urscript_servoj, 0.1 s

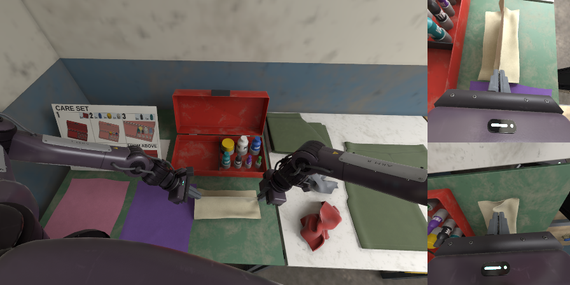R joints 78 29 -112 90 -51 0 44, 439 -65 78, -7 25 -97, -97 -26 0, 2. L joints 71 66 -119 110 -20 1 -132, 377 165 77, 15 -56 -82, -97 -26 0, 2. Torso joints 853. Base. Head 17 52. Camera 128 24 757, 59 18 -79, 30 -96 0
servoj([1.3584, 0.5145, -1.9539, 1.5714, -0.8986, -0.0012, 0.7693]) # right
rq_move(251) # right
servoj([1.2327, 1.1477, -2.0745, 1.9205, -0.3467, 0.0139, -2.3107]) # left
rq_move(251) # left
set_torso([0.853])
set_base([0.000, 0.000, 0.0000])
set_head([0.2995, 0.9019])

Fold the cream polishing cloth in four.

servoj([1.3209, 0.4523, -1.9595, 1.4558, -0.8727, 0.0221, 0.7308]) # right
rq_move(255) # right
servoj([1.1980, 1.0882, -2.0703, 1.8130, -0.3185, 0.0584, -2.3227]) # left
rq_move(255) # left
set_base([0.000, 0.000, -0.0002])
set_head([0.3006, 0.9015])
